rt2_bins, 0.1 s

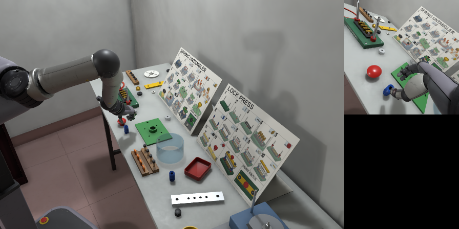R 446 -206 75, 7 25 -97, 96 -27 0, 31, tips 12 18 104, 20 61 106, 6 61 105, -8 34 55. Base. Camera -344 -1062 887, 66 49 -57, 59 -81 -2

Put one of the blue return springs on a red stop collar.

0 128 128 128 128 128 128 157 128 128 128 128 128 128 128 128 128 128 128 128 128 128 128
